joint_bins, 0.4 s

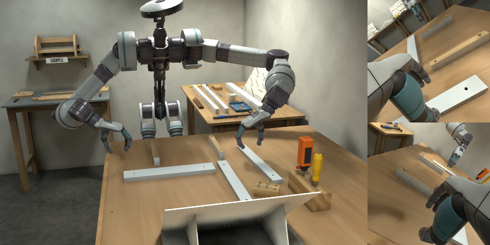R joints 45 47 -14 107 93 -88 -60, 590 -269 875, 0 14 -99, 1 99 14, 50, tips 22 22 153, 30 93 155, 6 93 154. L joints 99 66 -86 93 118 -62 -71, 675 347 874, 0 0 -100, -6 100 0, 66, tips 21 -15 153, 30 -101 154, 6 -101 154. Torso joints 451. Base. Camera 2153 -198 1496, -94 15 -31, 16 99 -3

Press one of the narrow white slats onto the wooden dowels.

128 128 128 128 128 128 128 107 128 128 128 128 128 128 128 128 128 120 125 129 120 128 132 120 143 128 128 128 128 128 128 128 128 128 128 128 128 128
